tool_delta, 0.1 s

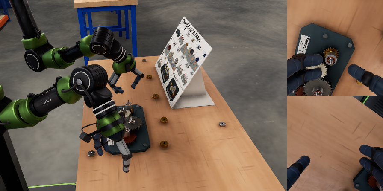R -95 573 582, 0 100 -1, -69 1 73, 82, tips 0 -51 146, 12 48 146, -12 49 147. L -78 587 972, 4 100 2, 92 -5 40, 37, tips 0 27 129, 12 -26 131, -12 -26 131. Base. Camera 698, -1 53 85, 100 2 0

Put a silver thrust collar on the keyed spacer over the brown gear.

R496525501500500499480t500511493i500488489m500488490 L555533503500501486501t500500500i500499500m500499500 B500500500
